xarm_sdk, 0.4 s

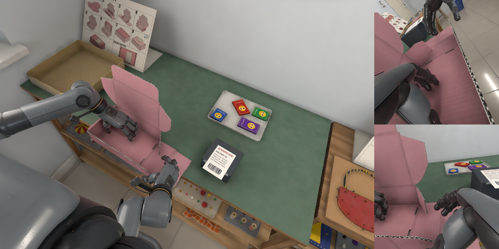R 359 -87 56, 26 63 -73, 92 -38 0, 80, tips 17 -2 123, 28 95 125, 6 95 125, -17 95 121. L 450 124 18, 1 -2 -100, -16 99 -2, 84, tips 17 4 123, 28 -96 125, 6 -97 125, -17 -97 121. Base. Camera 90 -268 773, 56 18 -81, 39 -92 7
right.set_servo_cartesian([358.6, -86.6, 55.6, 179.9, -43.1, 67.6])
right.set_gripper_position(710)
right.move_thumb(16.6, -1.5, 123.4)
right.move_index(28.0, 95.1, 124.8)
right.move_middle(5.6, 95.2, 124.9)
right.move_ring(-16.9, 95.2, 121.4)
left.set_servo_cartesian([450.1, 124.3, 18.0, -178.9, 0.3, -171.0])
left.set_gripper_position(741)
left.move_thumb(16.9, 3.7, 123.3)
left.move_index(28.1, -96.4, 124.9)
left.move_middle(5.6, -96.7, 124.6)
left.move_ring(-17.0, -96.6, 121.1)
base.move(0.0, 0.0, 0.0)

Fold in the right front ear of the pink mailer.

right.set_servo_cartesian([390.8, -72.4, 56.1, 181.8, -47.3, 61.7])
right.set_gripper_position(739)
right.move_thumb(16.5, -1.6, 124.0)
right.move_index(28.3, 96.3, 124.8)
right.move_middle(5.6, 97.1, 125.0)
right.move_ring(-17.2, 97.0, 121.4)
left.set_servo_cartesian([450.5, 124.8, 6.0, -179.4, -0.4, -170.9])
left.set_gripper_position(736)
left.move_thumb(16.3, 0.0, 124.9)
left.move_index(28.6, -96.4, 124.9)
left.move_middle(5.6, -104.2, 125.6)
left.move_ring(-16.6, -96.9, 121.0)
